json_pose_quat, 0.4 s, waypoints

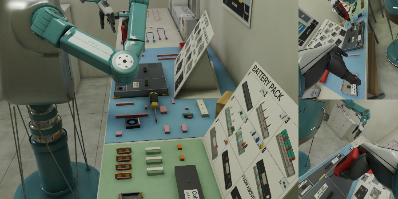R 391 -116 211, -5 11 -99, 7 99 11, 35, tips 15 14 124, 21 64 126, 4 64 125. L 396 273 170, 1 0 -100, -37 93 0, 62, tips 15 5 125, 15 -99 126, 6 -43 74. Base. Camera 31 -1435 624, 28 85 -45, 94 -34 -5
{"right": {"position": [0.391, -0.116, 0.211], "rotation": [0.029, -0.033, -0.998, -0.054], "gripper": 0.035, "thumb": [0.015, 0.014, 0.124], "index": [0.021, 0.064, 0.126], "middle": [0.004, 0.064, 0.125]}, "left": {"position": [0.396, 0.273, 0.170], "rotation": [0.004, -0.186, 0.982, -0.001], "gripper": 0.062, "thumb": [0.015, 0.005, 0.125], "index": [0.015, -0.099, 0.126], "middle": [0.006, -0.043, 0.074]}, "base": [0.000, 0.000, 0.000]}

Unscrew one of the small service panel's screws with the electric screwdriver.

{"right": {"position": [0.483, -0.131, 0.218], "rotation": [0.032, -0.033, -0.998, -0.050], "gripper": 0.021, "thumb": [0.017, 0.056, 0.111], "index": [0.020, 0.035, 0.112], "middle": [0.005, 0.048, 0.118]}, "left": {"thumb": [0.015, 0.006, 0.125]}}
